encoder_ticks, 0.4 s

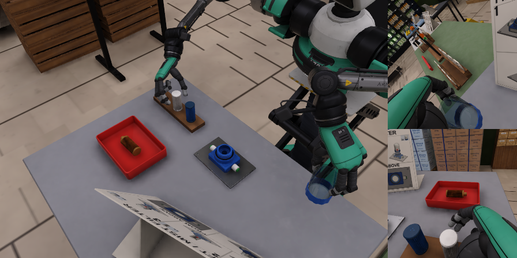R joints 77 87 -76 113 -73 33 -153, 513 -258 73, 0 64 -76, 100 0 0, 57, tips 15 11 124, 24 83 126, 6 82 125, -10 40 66, -22 39 59. L joints 152 51 -128 110 90 -108 124, 470 309 213, 0 0 -100, -17 -99 0, 47, tips 15 -13 124, 24 -75 125, 7 -74 125, -10 -43 56, -22 -42 50. Torso joints 205. Base. Camera 904 468 809, -36 -57 -74, -82 57 -5
2919,3036,1189,3330,1217,2420,308,57,15,11,124,24,83,126,6,82,125,-10,40,66,-22,39,59,3775,2630,594,3305,3073,816,3457,47,15,-13,124,24,-75,125,7,-74,125,-10,-43,56,-22,-42,50,205,0,0,2048

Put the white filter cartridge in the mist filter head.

2919,3036,1189,3330,1217,2420,308,44,15,17,124,24,75,126,6,75,125,-10,40,66,-22,39,59,3776,2630,594,3305,3073,816,3457,32,20,-59,108,21,-51,119,6,-52,117,-10,-43,56,-22,-42,50,205,0,0,2048
